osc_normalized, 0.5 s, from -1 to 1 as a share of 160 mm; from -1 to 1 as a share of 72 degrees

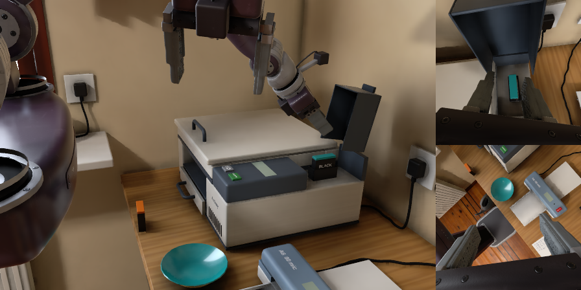R 335 -85 462, 11 39 -92, 87 -48 -9, 94. L 692 212 269, 69 4 -73, -20 -95 -24, 44. Camera 169 -567 567, 30 88 -36, 95 -33 0

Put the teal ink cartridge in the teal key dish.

[0.002, 0.000, -0.001, 0.000, 0.000, 0.000, -1.00, -0.026, -0.004, -0.295, -0.172, 0.046, 0.148, 0.07]
